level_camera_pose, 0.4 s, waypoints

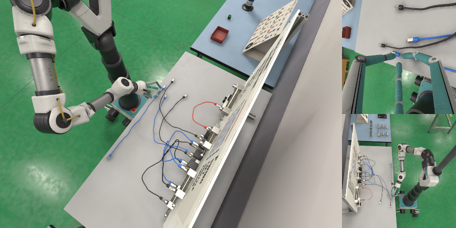R -63 997 601, 61 70 37, -60 72 -36, 18, tips 0 -16 199, 13 8 200, -14 8 200. Base. Camera 1038, 2 92 39, 100 -2 0
R484749400561570537440572464018t500500500i500500500m500500500 B500500500

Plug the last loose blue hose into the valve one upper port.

R488756402560567544446574460019i501500499m500500499 B500501500
